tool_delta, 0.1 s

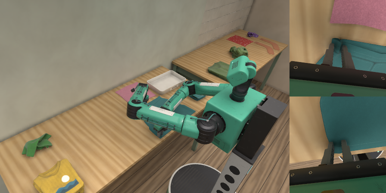R 182 1132 1000, 0 100 0, 71 0 70, 18. L 44 1131 1262, 0 100 1, 71 0 70, 18. Base. Camera 1946, 4 62 78, 100 -6 0

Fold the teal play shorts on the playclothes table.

R500502503500500500497 L499502504501500500497 B500500500
